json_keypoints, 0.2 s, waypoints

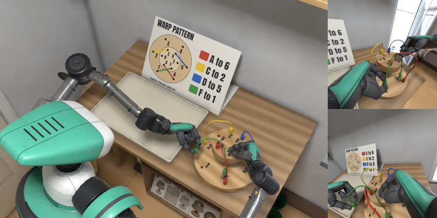R 545 -281 192, -16 77 -62, 98 21 1, 0, tips 14 44 124, 17 52 125, 6 44 71, -10 40 63, -21 39 56. L 480 -167 146, -6 -68 -73, -100 8 0, 2, tips 15 -35 123, 16 -60 124, 7 -45 62, -10 -43 56, -22 -42 51. Base. Camera -52 -639 1356, 38 45 -80, 72 -69 -5
{"right": {"points": [563.7, -372.7, 267.0, 535.2, -283.0, 191.9, 554.7, -278.8, 192.2], "thumb": [13.8, 44.0, 123.8], "index": [16.5, 52.3, 125.2], "middle": [6.5, 43.8, 71.0], "ring": [-10.3, 40.0, 62.8], "little": [-20.8, 38.9, 56.5]}, "left": {"points": [486.2, -85.4, 233.6, 468.4, -166.0, 145.8, 490.7, -167.9, 145.8], "thumb": [15.4, -34.9, 123.5], "index": [15.7, -59.5, 124.5], "middle": [6.7, -45.2, 62.2], "ring": [-10.5, -42.7, 55.7], "little": [-21.8, -41.6, 50.9]}, "base": [0.0, 0.0, 0.000]}

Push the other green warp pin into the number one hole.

{"right": {"points": [563.6, -372.7, 267.3, 535.1, -283.0, 192.2, 554.7, -278.8, 192.4], "thumb": [17.9, 67.8, 113.0], "index": [21.5, 28.4, 113.3], "middle": [6.5, 43.9, 67.9], "ring": [-10.4, 40.0, 60.7], "little": [-20.0, 39.5, 54.4]}, "left": {"points": [485.9, -85.3, 233.5, 469.5, -166.1, 145.8, 489.5, -167.8, 145.9], "thumb": [16.3, -43.7, 120.6], "index": [16.8, -51.0, 121.5], "middle": [6.6, -44.4, 62.9], "ring": [-10.7, -43.0, 55.3], "little": [-21.1, -40.7, 51.7]}, "base": [-0.1, 0.0, 0.000]}
